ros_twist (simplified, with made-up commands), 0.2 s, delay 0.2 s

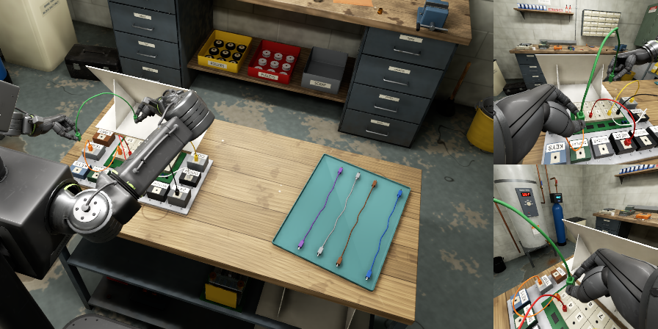R 581 -20 234, -34 58 -74, 87 50 0, 1, tips 13 29 104, 13 49 105, 6 38 53, -9 36 47, -18 35 43. L 444 121 232, 12 -66 -74, -98 -18 0, 1, tips 13 -30 104, 13 -50 105, 5 -38 53, -8 -36 47, -18 -35 43. Base. Camera -357 -635 1214, 65 16 -74, 29 -96 5

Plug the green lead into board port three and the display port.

right_twist: {linear: {x: 0.014, y: -0.002, z: -0.016}, angular: {x: 0.00, y: 0.00, z: 0.00}}
right_gripper: {position: 0.000}
right_thumb: {thumb_x: 0.000, thumb_y: 0.000, thumb_z: 0.000}
right_index: {index_x: 0.000, index_y: 0.000, index_z: 0.000}
right_middle: {middle_x: 0.000, middle_y: 0.000, middle_z: 0.000}
right_ring: {ring_x: 0.000, ring_y: 0.000, ring_z: 0.000}
right_little: {little_x: 0.000, little_y: 0.000, little_z: 0.000}
left_twist: {linear: {x: 0.001, y: 0.001, z: -0.022}, angular: {x: 0.00, y: 0.00, z: 0.00}}
left_gripper: {position: 0.000}
left_thumb: {thumb_x: 0.000, thumb_y: 0.000, thumb_z: 0.000}
left_index: {index_x: 0.000, index_y: 0.000, index_z: 0.000}
left_middle: {middle_x: 0.000, middle_y: 0.000, middle_z: 0.000}
left_ring: {ring_x: 0.000, ring_y: 0.000, ring_z: 0.000}
left_little: {little_x: 0.000, little_y: 0.000, little_z: 0.000}
cmd_vel: {linear: {x: 0.000, y: 0.000}, angular: {z: 0.00}}
